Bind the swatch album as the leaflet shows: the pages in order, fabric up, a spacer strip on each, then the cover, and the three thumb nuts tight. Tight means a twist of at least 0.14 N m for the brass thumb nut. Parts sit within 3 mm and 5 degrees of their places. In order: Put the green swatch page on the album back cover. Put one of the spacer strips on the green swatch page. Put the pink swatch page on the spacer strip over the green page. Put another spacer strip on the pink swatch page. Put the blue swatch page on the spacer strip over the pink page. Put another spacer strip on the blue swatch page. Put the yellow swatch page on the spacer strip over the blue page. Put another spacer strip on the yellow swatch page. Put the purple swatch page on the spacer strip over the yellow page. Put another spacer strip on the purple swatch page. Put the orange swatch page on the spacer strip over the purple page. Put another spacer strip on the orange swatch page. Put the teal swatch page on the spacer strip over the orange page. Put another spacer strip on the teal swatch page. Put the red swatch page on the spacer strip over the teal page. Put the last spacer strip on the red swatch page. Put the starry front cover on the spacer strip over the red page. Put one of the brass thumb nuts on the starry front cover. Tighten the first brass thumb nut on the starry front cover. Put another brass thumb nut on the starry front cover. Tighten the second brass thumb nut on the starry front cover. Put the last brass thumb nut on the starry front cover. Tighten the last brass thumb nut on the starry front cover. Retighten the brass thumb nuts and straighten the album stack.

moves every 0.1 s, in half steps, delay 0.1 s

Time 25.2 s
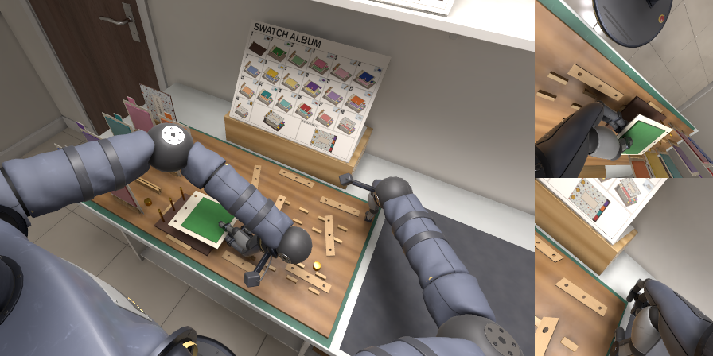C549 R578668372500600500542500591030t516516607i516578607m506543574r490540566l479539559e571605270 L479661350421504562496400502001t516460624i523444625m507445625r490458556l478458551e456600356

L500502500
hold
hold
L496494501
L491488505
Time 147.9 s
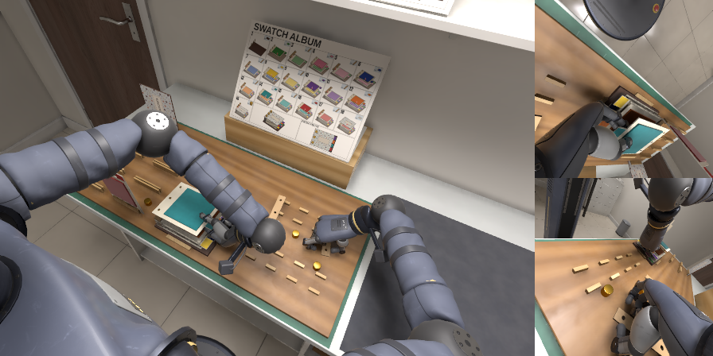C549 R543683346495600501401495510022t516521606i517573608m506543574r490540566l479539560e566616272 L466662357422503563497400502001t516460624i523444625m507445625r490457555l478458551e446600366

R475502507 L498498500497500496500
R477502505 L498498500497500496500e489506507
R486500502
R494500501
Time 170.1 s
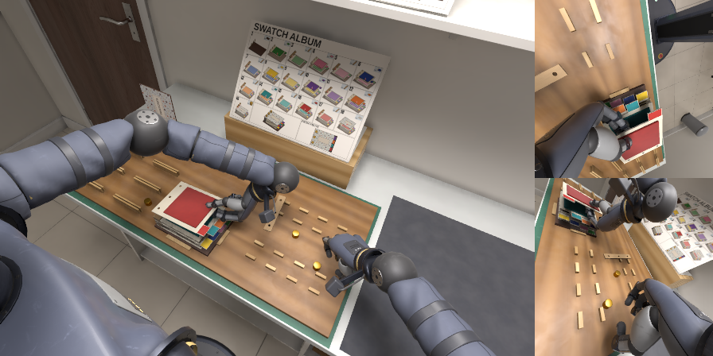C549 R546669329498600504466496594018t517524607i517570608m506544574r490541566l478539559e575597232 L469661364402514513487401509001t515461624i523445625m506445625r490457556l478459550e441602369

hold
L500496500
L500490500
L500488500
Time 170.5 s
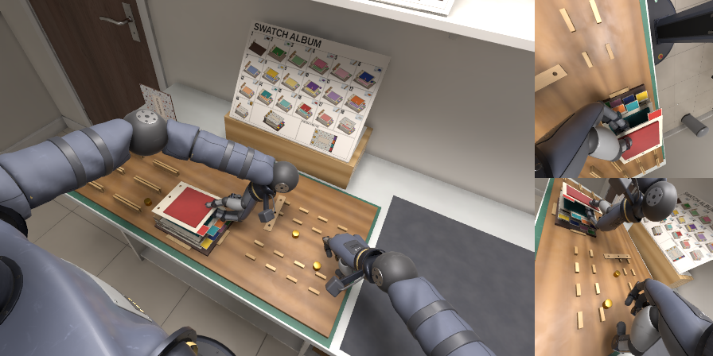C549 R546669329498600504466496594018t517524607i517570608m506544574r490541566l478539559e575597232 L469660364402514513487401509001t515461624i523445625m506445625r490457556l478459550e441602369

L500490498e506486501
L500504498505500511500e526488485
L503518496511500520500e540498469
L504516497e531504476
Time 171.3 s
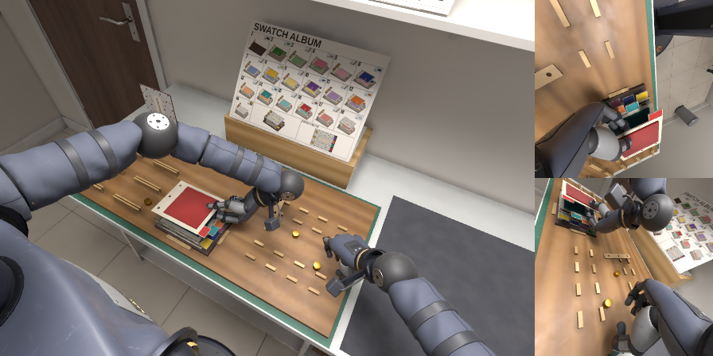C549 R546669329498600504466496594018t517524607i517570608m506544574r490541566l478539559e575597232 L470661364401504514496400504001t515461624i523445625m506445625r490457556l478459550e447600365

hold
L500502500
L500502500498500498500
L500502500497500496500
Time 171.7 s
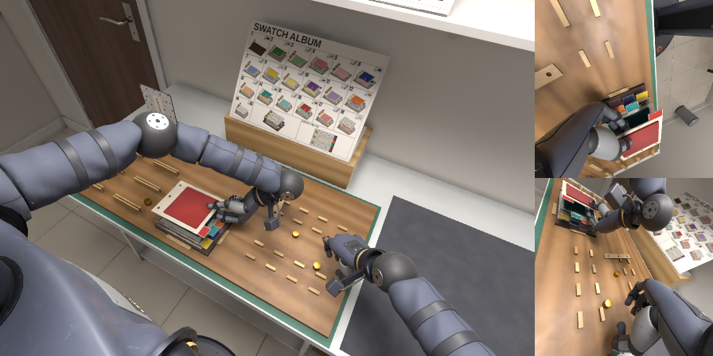C549 R546669329498600504466496594018t517524607i517570608m506544574r490541566l478539559e575597232 L470661364401504514496400503001t515461624i523445625m506445625r490457556l478459550e447600365

L498500502497500496500
L498500502497500496500e487508508
L498498502497500496500e485512508
L498498500497500496500e489508507
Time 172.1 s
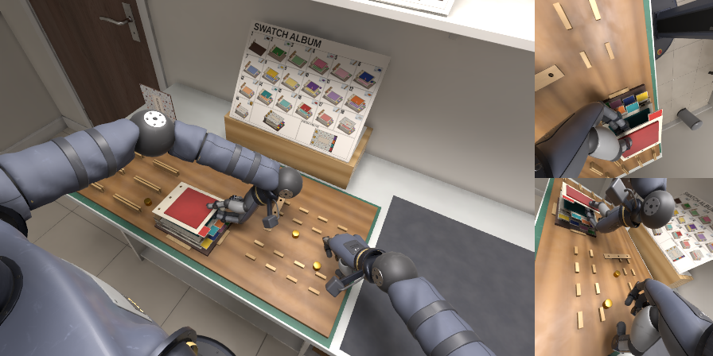C549 R546669329498600504466496594018t517524607i517570608m506544574r490541566l478539559e575597232 L470661364401508514492400506001t515461624i523445625m506445625r490457556l478459550e445600366

L498500500497500494500e487506508
L498500502497498494500e489506509
L498498502497500496500
L498498502498500498500
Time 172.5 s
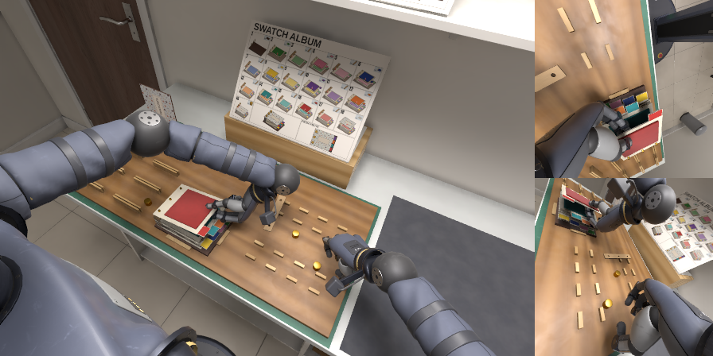C549 R546669329498600504466496594018t517524607i517570608m506544574r490541566l478539559e575596232 L469661364402513513488401508001t515461624i523445625m506445625r490457556l478459550e442602368

hold
hold
L500500500
hold
L500498498499502496500
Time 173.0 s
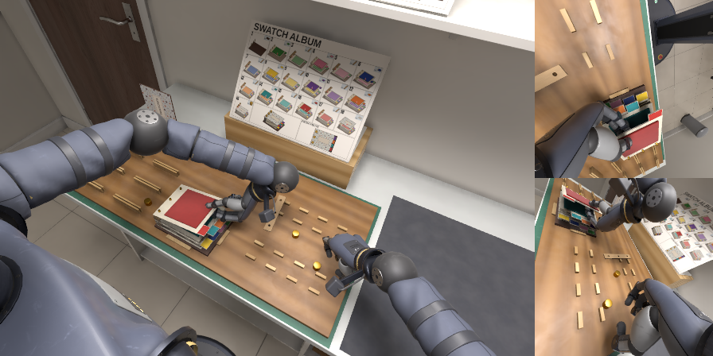C549 R546669329498600504466496594018t517524607i517570608m506544574r490541566l478539559e575596232 L469661364402514513487401509001t515461624i523445625m506445625r490457556l478459550e441602369

L500498498497502494500
L498498500495502491500e490486511
L498498500495500491500
hold
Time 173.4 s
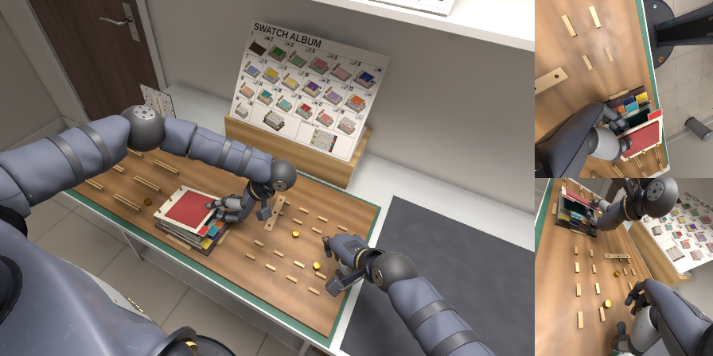C549 R546669329498600504466496594018t517524607i517570608m506544574r490541566l478539559e575597232 L469661364403520514482402512001t515461624i523445625m506445625r490457556l478459550e440600370

hold
Rt500503500i500497500 L500498500t501487496i499507498m500505498e508488499
Rt500501499i500498499m500500499 L502496500t500496498i500502499m500502499e506482499
Rt501504498i501495498m500500498r500500498l501501498 L504494499t500501500i500499500m500499500e504488499
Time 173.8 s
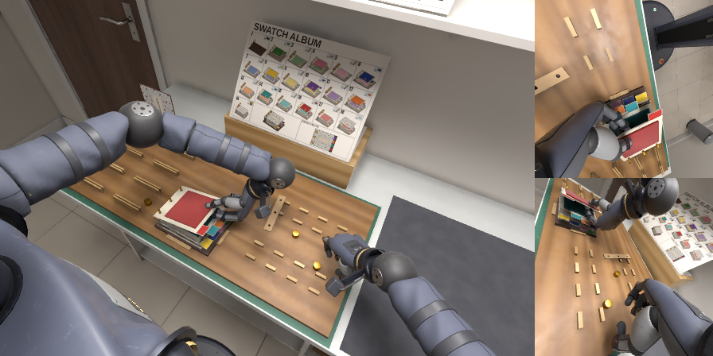C549 R546669329498600504466496594015t517526607i517568608m506544574r490541566l478539559e575596232 L469660364403521513481403512002t515462624i523445625m506445626r490457556l478459550e440597371

Rt500499500i500499500m500499500r501500500l501500500 L509496493t500502500i500498500m500498500
Rt500503499i500496499m500500499r500500499l500500499 L522496487t500503500i500497500m500497500e518512486
Rt500500501i500501501m500500501r500500501l500500501 L537496479t500504500i500496500m500496500e528524475
Rt500502500i500498500 L555494467t500509500i500490500m500490500r500502504l501502502e546526460
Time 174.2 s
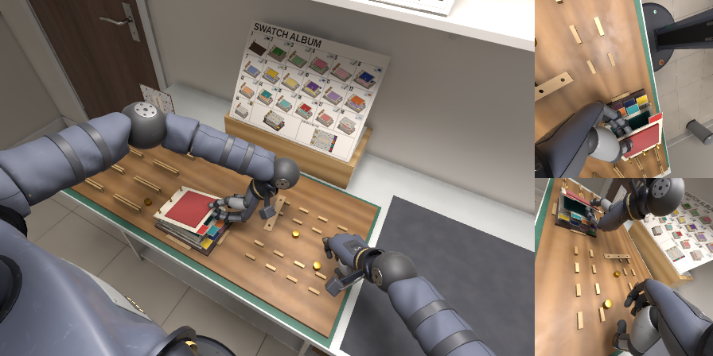C549 R546669329498600504466496594012t517528606i518565607m506544573r490541565l479539559e575596232 L474660362403521513480403512009t515465624i523441625m506441626r490457556l478459550e443599368

Rt500499501i499502501 L566488460i500492500l500502505
L557476465t500506500r500502507l500501504
Ri500502500 L537466477r500500504l500501506e538472473
L512462498500500498500r500500502e510462499
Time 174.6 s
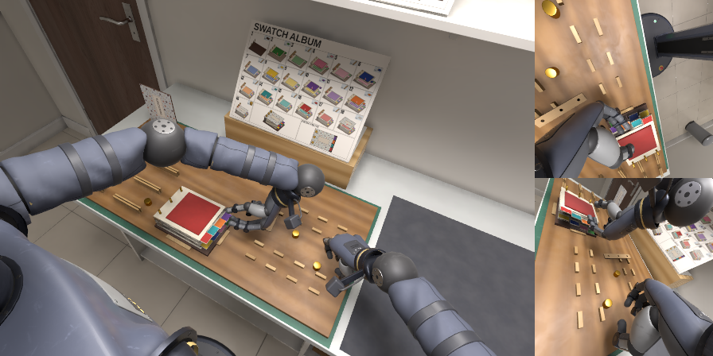C549 R546669329498600504466496594013t517527606i517567608m506544574r490541566l479539559e575596232 L485656355403521513481403512024t514473624i523434625m506433626r490459561l478460555e452601360

R497498504500502498500 L493460519503498494500i500499500r500500502l501500504e485464522
R490500517500506500500 L473460553506494489500r500500502e459462547
R482502532502514500500 L459460583510490483500r500500502e435452562
R468508556502526500500 L452458603515484480500r500500502e423434562
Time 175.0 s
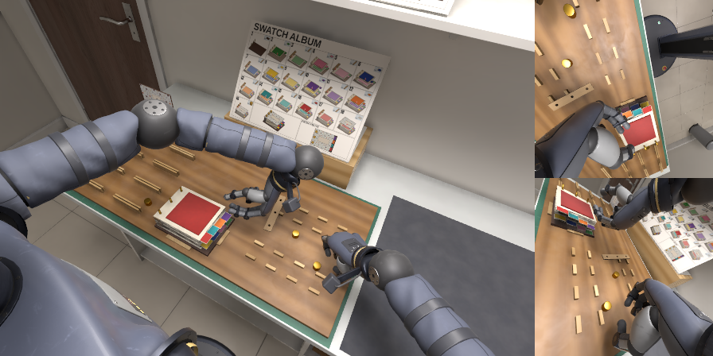C549 R545669333498600504471495596014t517527607i517567607m506544574r490541566l479539559e575598235 L481647365405528510473404507026t514473624i523433625m506433626r490459564l479461560e445590368

R453512580504536499500 L449454608519480476500e414432557
R445510596506544499500 L447454612522478475500r500501501e407442550
R440508601506548499500 L444458614524476473500
R434510602506550497500 L443460611526476471500
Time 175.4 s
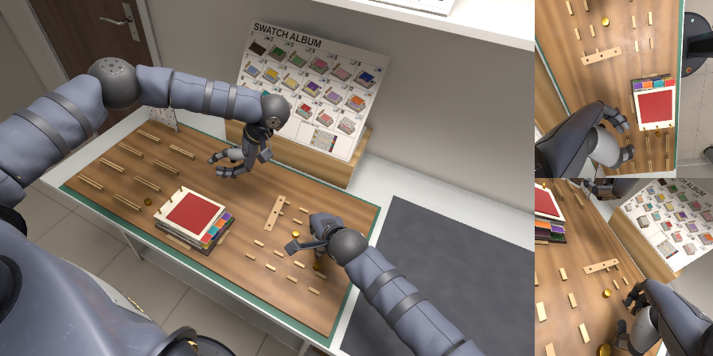C549 R535671349500600507497493600014t517527607i517567607m506544574r490541566l479539559e574607248 L471639385409542502458410489026t514473624i523433625m506433626r490459566l479461560e431579377

R432512600508548497500 L441460609528474469500
R438512587508542497500 L437462609528472469500
R451514568506534497500e444546585 L433464610526472469500e401474513
R470514544504524499500 L431468610527472467500e404480507
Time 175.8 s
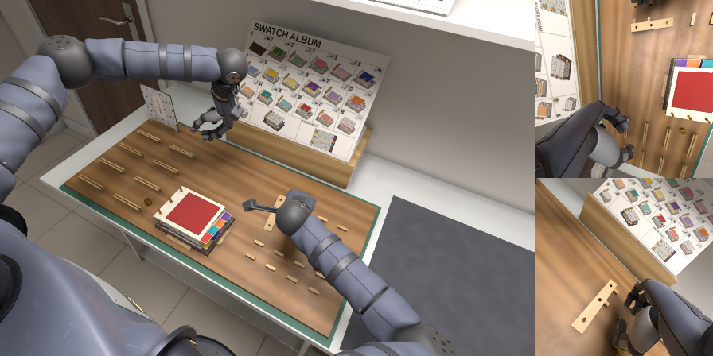C549 R521674369504599511529488595014t517527607i517567607m506544574r490541566l479539559e562624272 L458631409422562495444426462026t514473624i523433625m506433626r490460566l479461560e409572383

R484512526504516499500 L431474610529470466500e405490501
R495510509 L429480606529470466500
R500508502 L428484603527472465500
R502506500500500500500 L424488603527472463500
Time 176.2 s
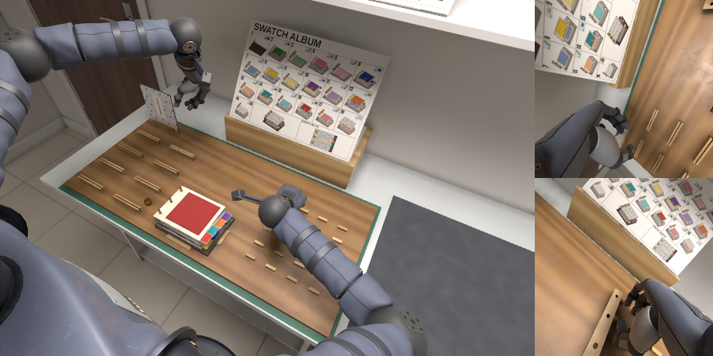C549 R518676374506599513538486591014t517527607i517567607m506544574r490541566l479539559e556628280 L443627432441581495440452436026t514473624i523433625m506433626r490460566l479461560e389570383

L418494600525472463500e421514487
R498500500 L415504596523474463500
L413512591521478462500
L419520578519482466500
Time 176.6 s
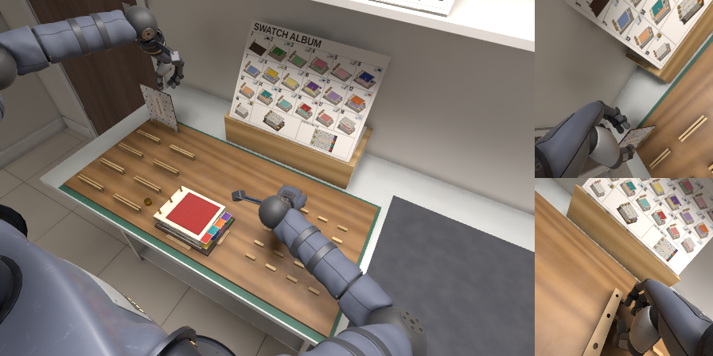C549 R518677374505599513538486591014t517527607i517567607m506544574r490541566l479539559e556628280 L426627454466594501446482418026t514473624i523433625m506433626r490460566l479461560e372573381

L431522561514486472500
L452520542509492481500
L471514524506496489500
L488508511
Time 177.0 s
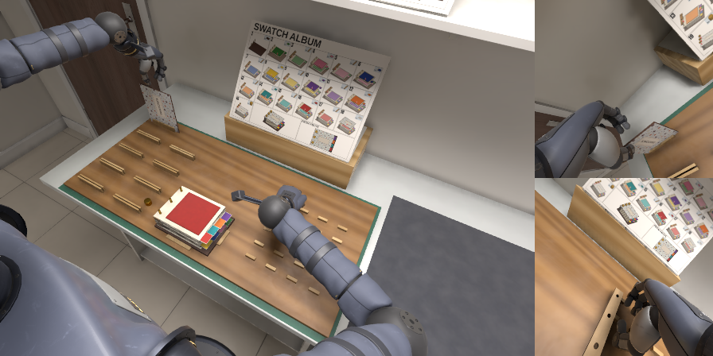C549 R518677374505599513538486591014t517527607i517567607m506544574r490541566l479539559e556629280 L414631466484598507452499412026t514473624i523433625m506433626r490460566l479461560e362580378

hold
hold
hold
R500510498
R501518496498500500500
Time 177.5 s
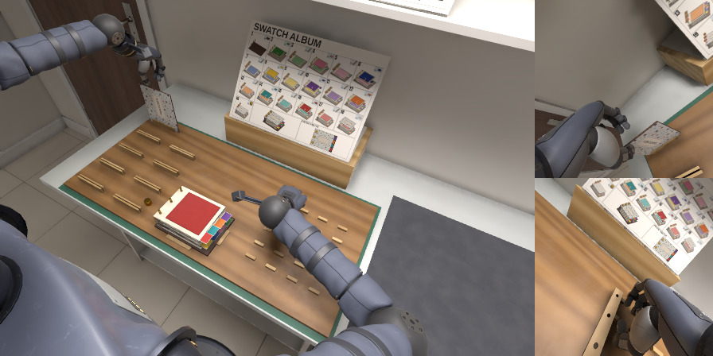C549 R518677374505599513538486591014t517527607i517567607m506544574r490541566l479539559e556629280 L413632467485599508452500412026t514473624i523433625m506433626r490460566l479461560e362581377

R501522496
R500520498
R496512501
R489504505
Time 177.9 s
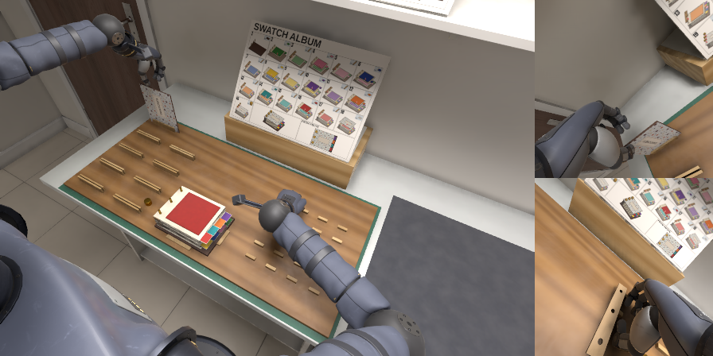C549 R519681373506599512538487591014t517527607i517567607m506544574r490541566l479539559e555630279 L413632467485598508452500412026t514473624i523433625m506433626r490460566l479461560e362581377

R485502506
R483500508
R481500510
R481500510
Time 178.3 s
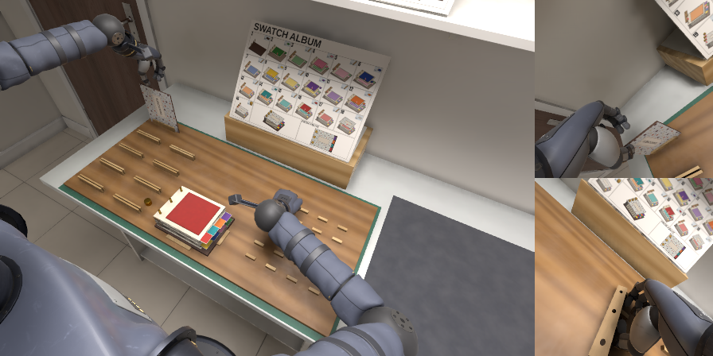C549 R516682375505599512538487591014t517527607i517567607m506544574r490541566l479539559e553631281 L413632467485598508452500412026t514473624i523433625m506433626r490460566l479461560e362581377

R483502508
R487502508
R491500505
R496498501
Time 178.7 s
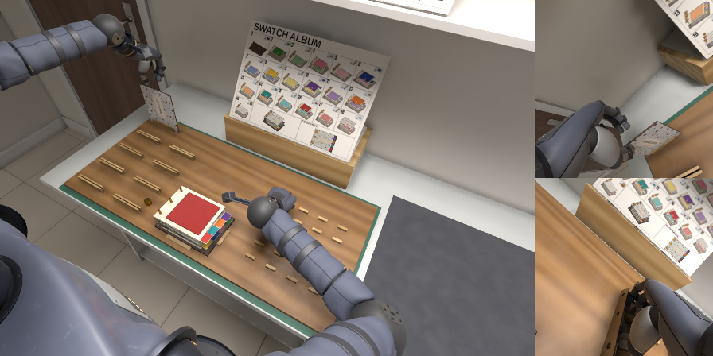C549 R512682377506599512538487591014t517527607i517567607m506544574r490541566l479539559e550632284 L413632467485598508452500412026t514473624i523433625m506433626r490460566l479461560e362581377

R500494500
R504488499
R504478499e512486502
R502472498e511482506 Le500492500
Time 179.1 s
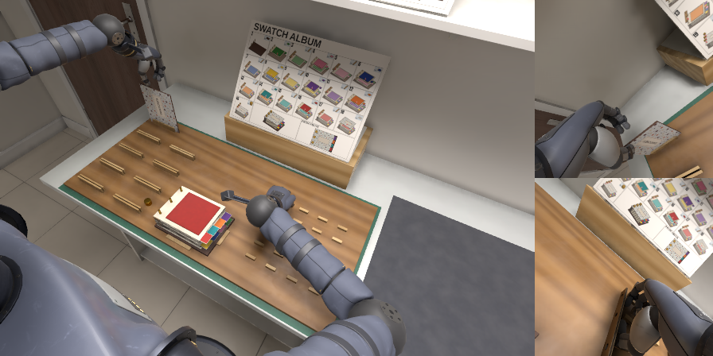C549 R512681377506599512538487591014t517527607i517567607m506544574r490541566l479539559e550632284 L413632467485598508452500412026t514473624i523433625m506433626r490460566l479461560e362581377

R502480500e506490503
hold
hold
hold
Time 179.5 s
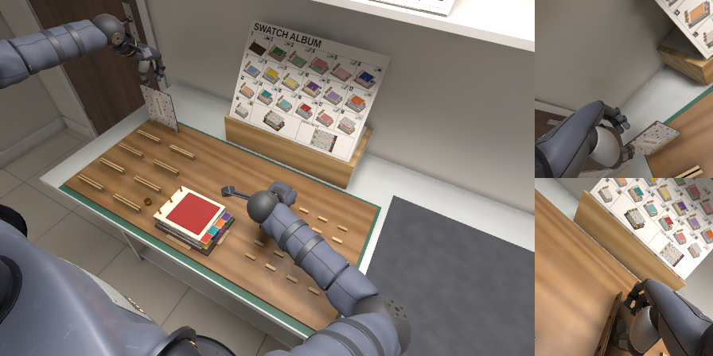C549 R512677377506599512538487591014t517527607i517567607m506544574r490541566l479539559e552630285 L413632467485598508452500412026t514473624i523433625m506433626r490460566l479461560e362580377

R500506498t499492500i498508500
R500510498t498491500i498511500
R498512500t498491500
R496510501t500495500
R492506503i500501500
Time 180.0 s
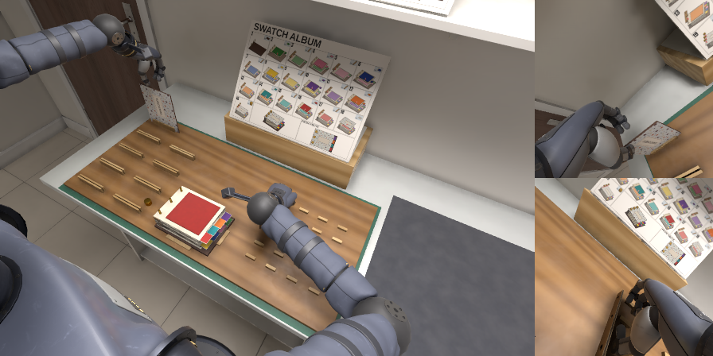C549 R512679377506599512538487591028t515517607i516578607m506544574r490541566l479539559e551631285 L413632467485598508452500412026t514473624i523433625m506433626r490460566l479461560e362580377

R487502504
R485502506t500499500
R487500508
R491492507500498500500
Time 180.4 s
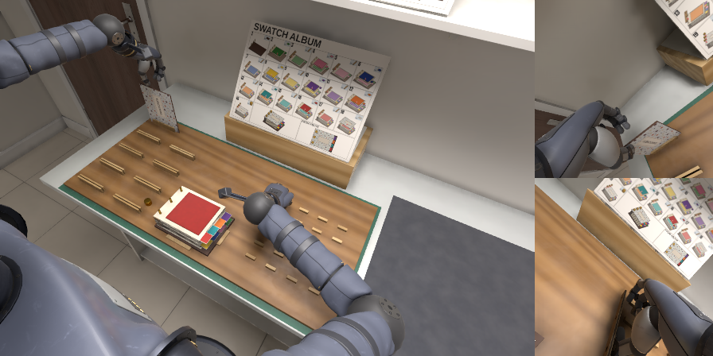C549 R510680378506599512538487591030t516516607i516578607m506544574r490541566l479539559e549632286 L413632467485598508452500412026t514473624i523433625m506433626r490460566l479461560e362580377

R493482505500494500500
R494482501498480500500
R496486497496464499500
R499490494496454499500e536464487
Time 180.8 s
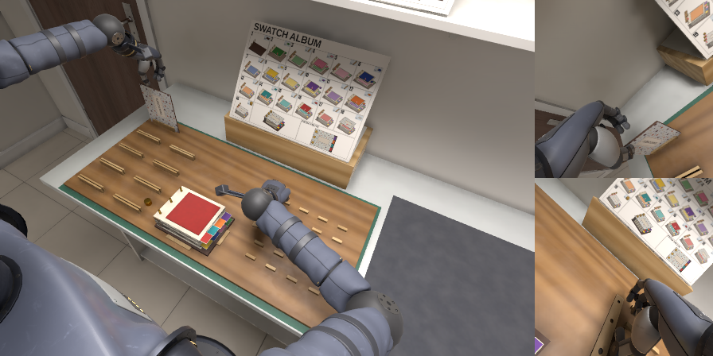C549 R507677379505599511528488595030t516516607i516578607m506544574r490541566l479539559e552629286 L413632467485598508452500412026t514473624i523433625m506433626r490460566l479461560e362580377

R497492494496448499500e536460489
R497492496496446499500e533458492
R495494495496446499500e529458496
R495496495496448499500
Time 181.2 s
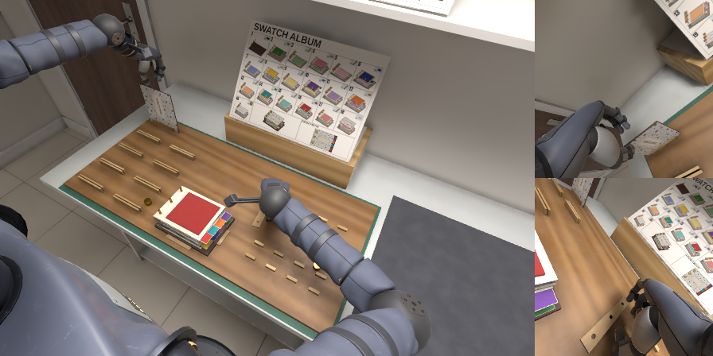C549 R507675377502600510495490599030t516516607i516578607m506544574r490541566l479539559e557622285 L413632467485598508452500412026t514473624i523433625m506433626r490460566l479461560e362580377

R495496495496448501500
R497498496496446501500
R497498496496446501500
R494500497496448499500
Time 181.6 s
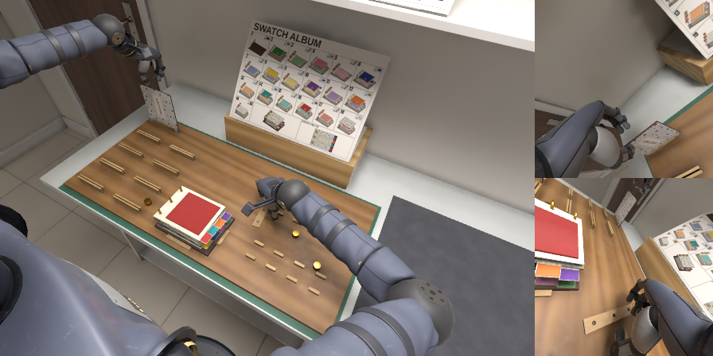C549 R505675376499600507456493590030t516516607i516578607m506544574r490541566l479539559e561613286 L413631467485598508452500412026t514473624i523433625m506433626r490460566l479461560e362580377

R494502497494448499500
R494504497494446497500
R492504497496446497500
R493508495496452497500
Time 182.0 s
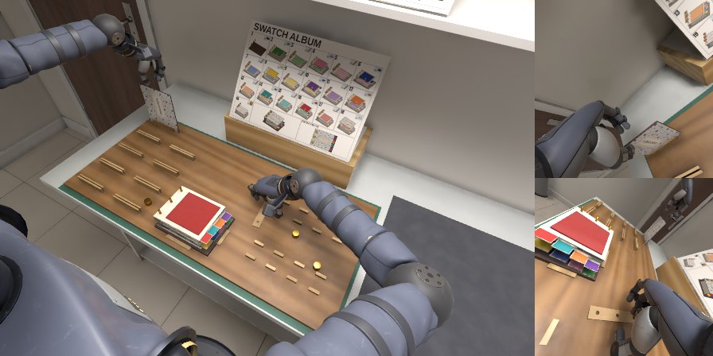C549 R504675376499600503425497566030t516516607i516578607m506544574r490541566l479539559e560610291 L413632467485598508452500412026t514473624i523433625m506433626r490460566l479461560e362580377

R495508495498460498500
R498506498498470498500
R500506500498482498500
R500508500
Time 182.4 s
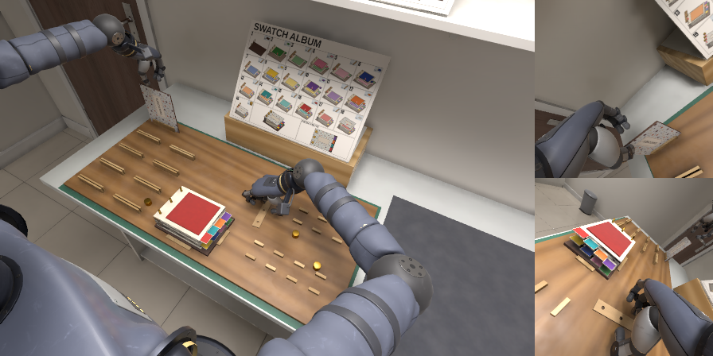C549 R503677375500600500409499541030t516516607i516578607m506544574r490541566l479539559e555612296 L413632467485598508452500412026t514473624i523433625m506433626r490460566l479461560e362580377

R500508498500498500500
hold
R500502500
hold
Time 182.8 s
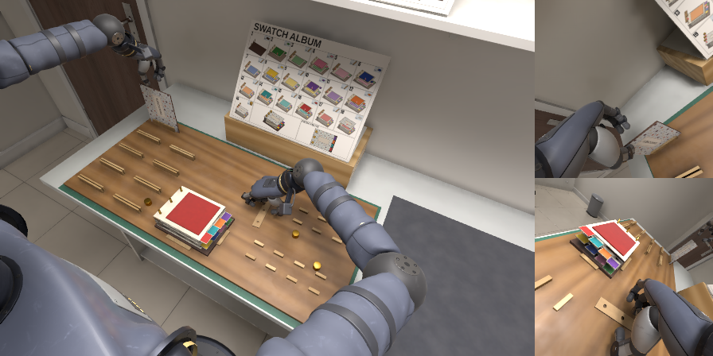C549 R503678375500600500407500538030t516516607i516578607m506544574r490541566l479539559e554613297 L413632467485598508452500412026t514473624i523433625m506433626r490460566l479461560e362580377

hold
R498512498t500503499i500496500
R499522496500502500500t501505499i501495500e498504500
R498522498i501495500
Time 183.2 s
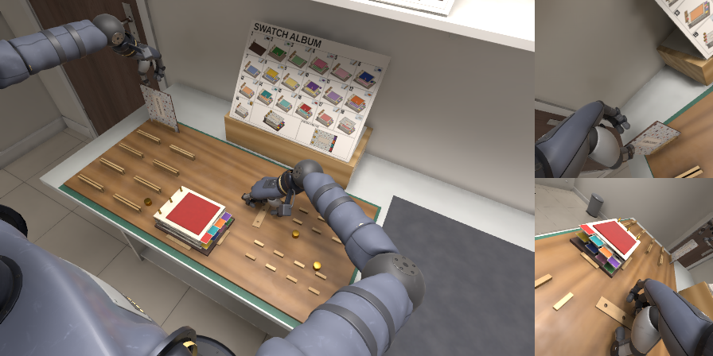C549 R503680375500600500407500538028t516517607i516576607m506544574r490541566l479539559e554614297 L413632467485598508452500412026t514473624i523433625m506433626r490460566l479461560e362580377

R500516502t501504500i501495500
R498510500t500503500i500495500
R500504500i500495500
Rt500502500i500495500
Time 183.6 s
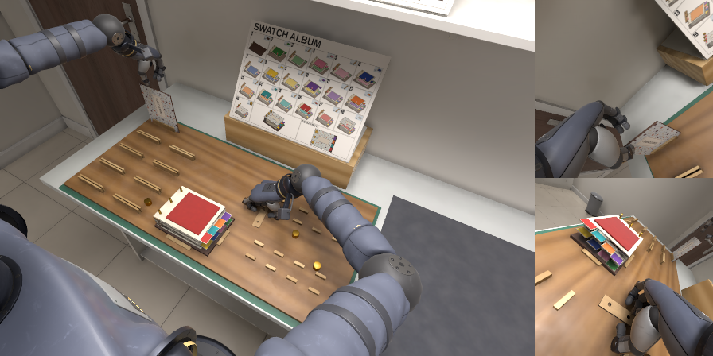C549 R503683375500600500408500538020t517522606i517570607m506544574r490541566l479539559e553615297 L413632467485598508452500412026t514473624i523433625m506433626r490460566l479461560e362580377

Rt501503500i501495500
Rt501503500i501495500
Rt500504500i500496500
Ri500496500
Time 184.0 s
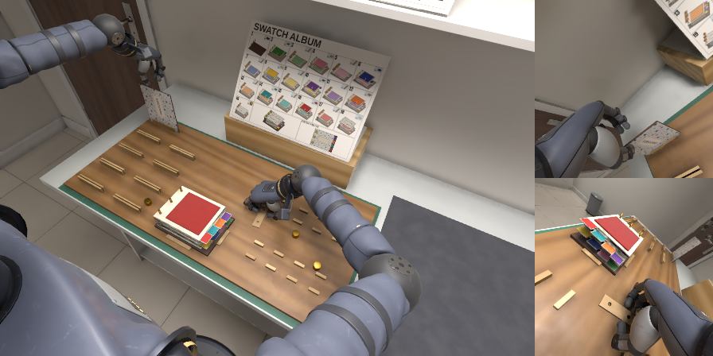C549 R503683375500600500408500538014t517525606i518565607m506544574r490541566l479539559e553615297 L413632467485598508452500412026t514473624i523433625m506433626r490460566l479461560e362580377

Rt500504500i500496500
Rt500504500i500496500
Rt500502500i500496500
Rt500501499i500498499
R500498500t501503498i501497498m500500498r500500498l500500498
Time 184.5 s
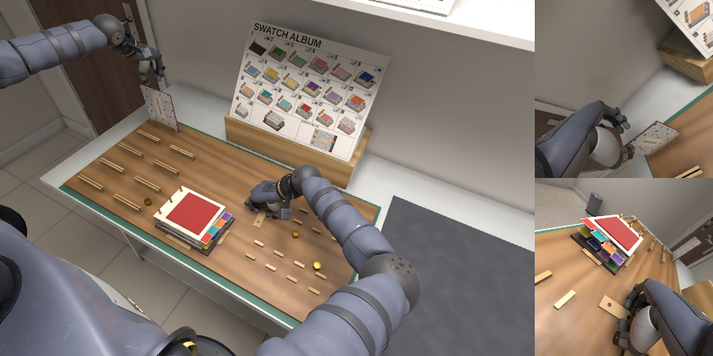C549 R503683375500600500408500538009t517529607i518562608m506544574r490541566l479539559e553615297 L413632467485598508452500412026t514473624i523433625m506433626r490460566l479461560e362580377

R500492500m500500497r500500497
R498480500t500504498i501495498m500500497l501500497
R490468499498502500500i501494498m500500497r500500497
R470450496496504501500t500504498i501493497m500500497r500500497l501501498
